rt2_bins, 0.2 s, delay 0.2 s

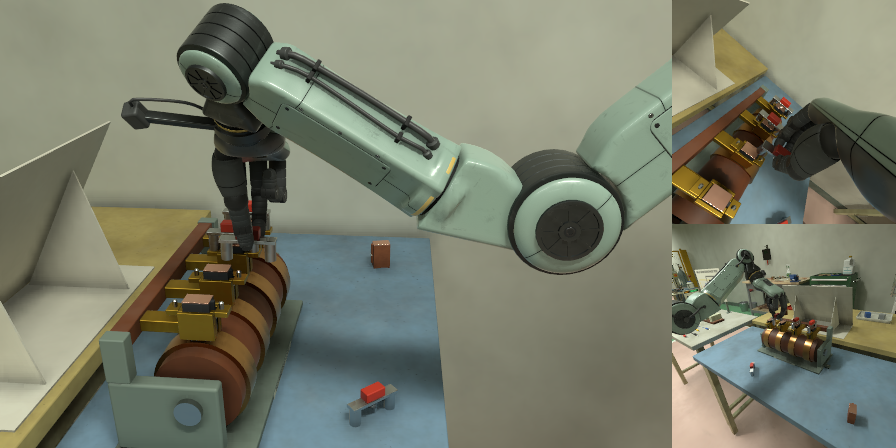R 700 -135 1037, -1 -1 -100, 5 -100 1, 11, tips 19 41 149, 30 71 150, 8 71 150, -13 51 68. Base. Camera 528 546 1332, 8 -92 -38, -100 -8 -1

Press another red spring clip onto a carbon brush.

0 139 129 125 128 129 126 255 128 128 128 128 128 128 128 128 128 128 128 128 128 128 128
